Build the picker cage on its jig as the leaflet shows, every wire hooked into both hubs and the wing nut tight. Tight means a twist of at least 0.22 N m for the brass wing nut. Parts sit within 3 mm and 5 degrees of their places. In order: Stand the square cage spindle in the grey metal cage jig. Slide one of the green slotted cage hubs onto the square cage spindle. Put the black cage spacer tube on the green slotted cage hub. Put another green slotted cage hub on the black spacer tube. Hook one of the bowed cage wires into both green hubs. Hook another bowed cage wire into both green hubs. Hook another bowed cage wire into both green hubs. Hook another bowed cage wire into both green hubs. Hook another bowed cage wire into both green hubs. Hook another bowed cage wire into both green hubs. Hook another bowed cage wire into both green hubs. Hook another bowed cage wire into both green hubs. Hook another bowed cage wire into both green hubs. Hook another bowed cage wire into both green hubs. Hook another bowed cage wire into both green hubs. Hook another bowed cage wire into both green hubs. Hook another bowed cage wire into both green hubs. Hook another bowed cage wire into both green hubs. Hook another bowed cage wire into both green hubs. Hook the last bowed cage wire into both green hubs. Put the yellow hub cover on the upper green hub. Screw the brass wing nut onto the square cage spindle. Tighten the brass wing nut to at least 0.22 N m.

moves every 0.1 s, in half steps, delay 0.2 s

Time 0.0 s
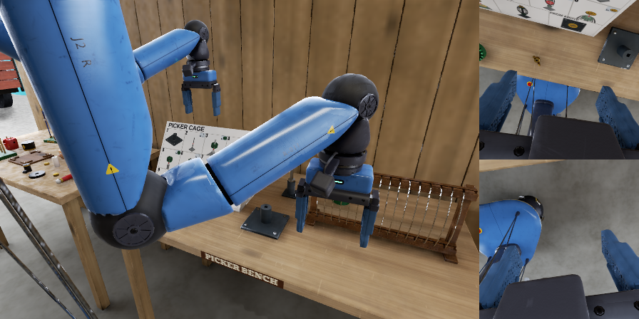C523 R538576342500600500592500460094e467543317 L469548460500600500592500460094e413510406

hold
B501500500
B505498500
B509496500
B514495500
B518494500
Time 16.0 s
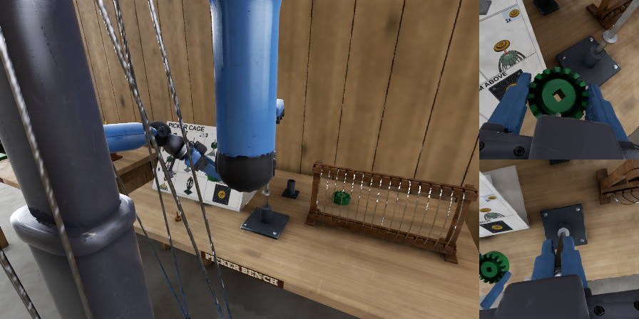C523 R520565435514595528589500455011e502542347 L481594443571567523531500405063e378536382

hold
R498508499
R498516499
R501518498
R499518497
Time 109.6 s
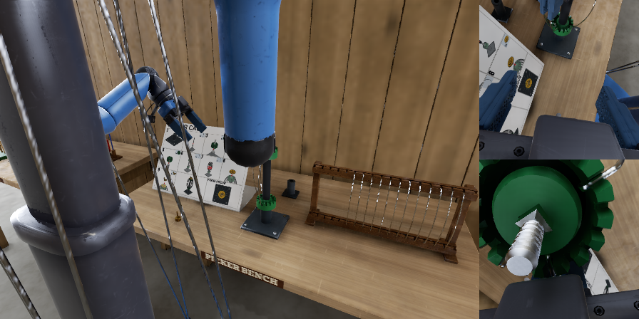C523 R508589446500600500425500434008e504540367 L464563451564574479469500405094e400539391

R483488517
R481488520
R481488520
R478488522
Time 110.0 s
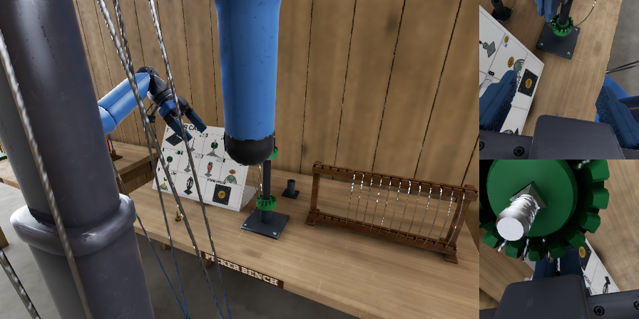C523 R506587448500600500425500434008e504540369 L464563451564574479469500405094e400539391

R475490509500494500500
R468494487500484500500
R462496465502476501500
R464496445502470501500
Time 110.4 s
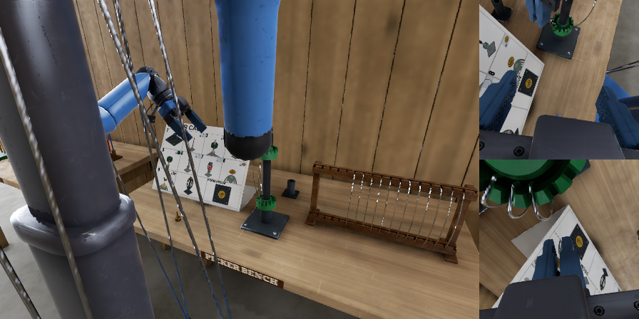C523 R501585451500600500426500433008e503539373 L464563451564574479469500405094e400539391

R469498432499466502500
R477500428499466502500
R489500425500466500500
R501500423498464499500
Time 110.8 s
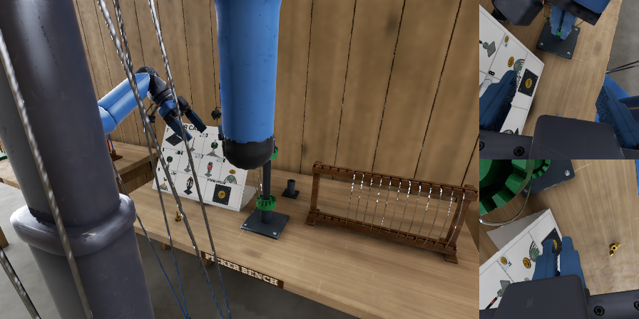C523 R494584440500600500442500418008e503540362 L464563451564574479469500405094e400539391

R513500425498464499500
R526500431500466500500
R536500437499466502500
R546500443500466500500
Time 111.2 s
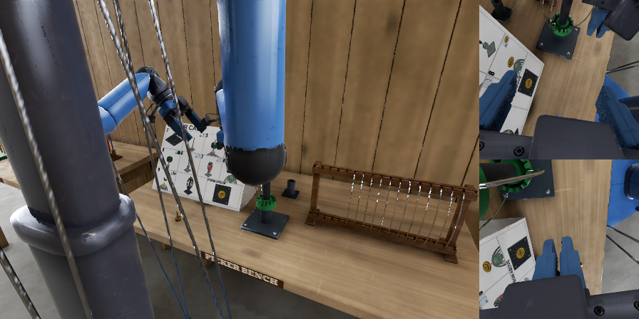C523 R493584424500600500467500406008e506539346 L464563451564574479469500405094e400539391

R557500449500466500500
R566500458498464499500
R571500468498464499500
R574500478499466497500
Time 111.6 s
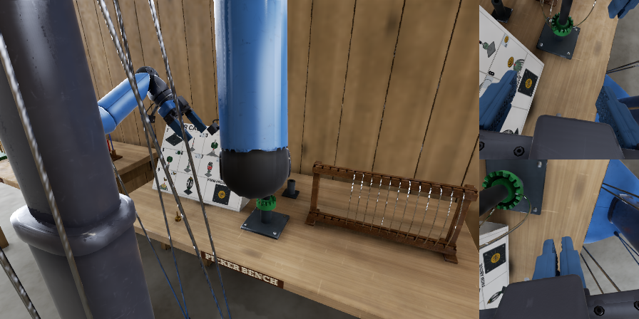C523 R504584411499600501493501400008e503536331 L464563451564574479469500405094e400539391

R577502492501466498500
R579502506501464498500
R581506509499464497500
R578510503499466497500
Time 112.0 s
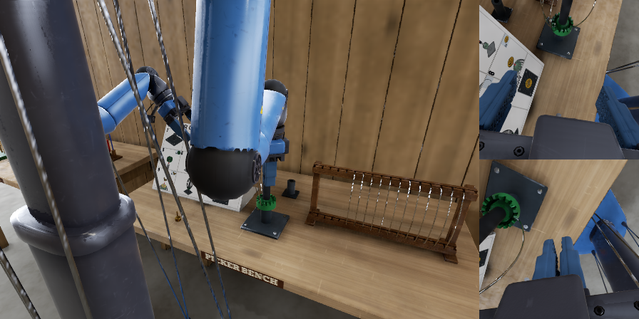C523 R520584405499600501520501402008e493535331 L464563451564574479469500405094e400539391

R577514496498466499500
R575518491498464499500
R575520491501464498500
R576520494501466498500
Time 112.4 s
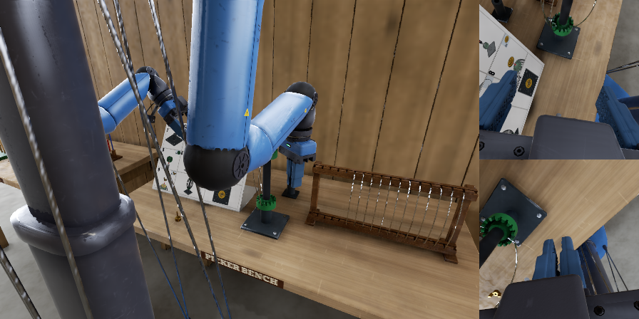C523 R537586406499600500546501411008e490538342 L464563451564574479469500405094e400539391

R577522496499466497500
R575526500499464497500
R575528502498464499500
R572526503498466499500
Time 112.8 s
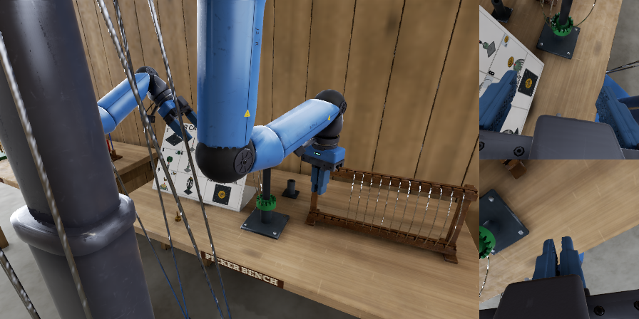C523 R553591404499600501568501427008e494539351 L464563451564574479469500405094e400539391

R565524504501470498500
R556524510501474498500
R542520513501480498500
R527516519
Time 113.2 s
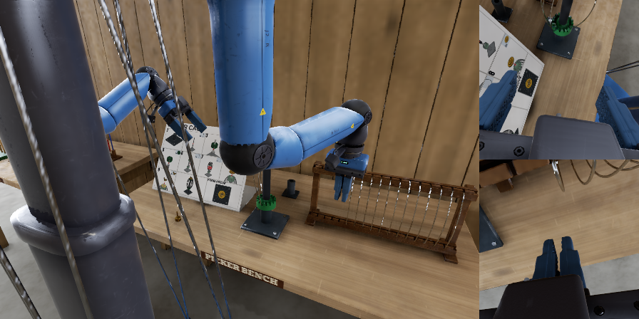C523 R569597405499600500585501447008e503540359 L464563451564574479469500405094e400539391

R514512523500498500500
R511510522
R509508516
R507506514
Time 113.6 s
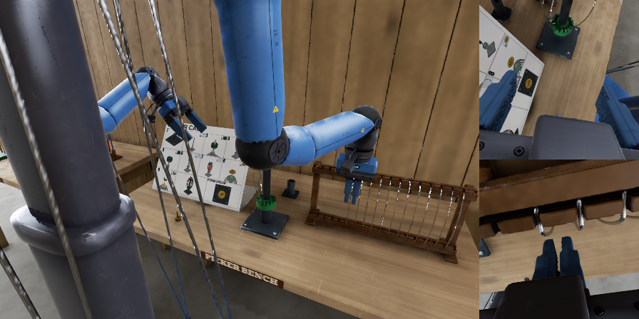C523 R576602409500600500589501455008e510540364 L464563451564574479469500405094e400539391

R506504511
R504502510
R503500508
hold
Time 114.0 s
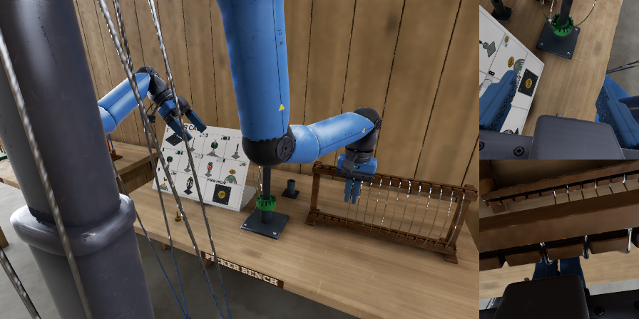C523 R578603412500600500589501455008e513540366 L464563451564574479469500405094e400539391

hold
hold
hold
R500500500500500500492
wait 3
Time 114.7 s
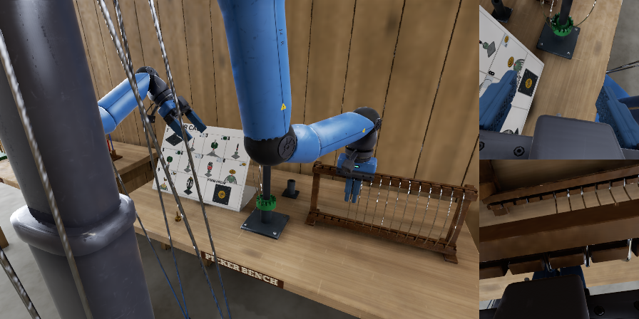C523 R578603413500600500589501455008e513539366 L464563451564574479469500405094e400539391

hold
hold
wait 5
R500492500
R497484501
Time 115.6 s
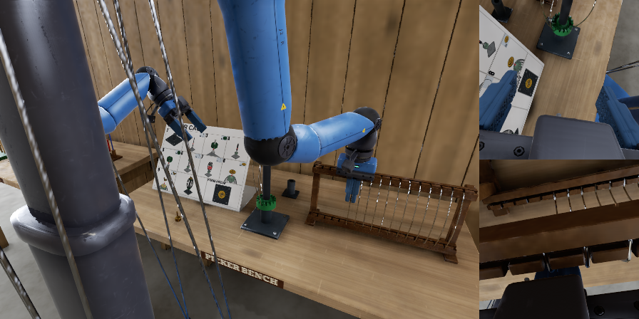C523 R578603413500600500589501455005e513539367 L464563451564574479469500405094e400539391

R499482502
R500480500
R500482500
R501484498
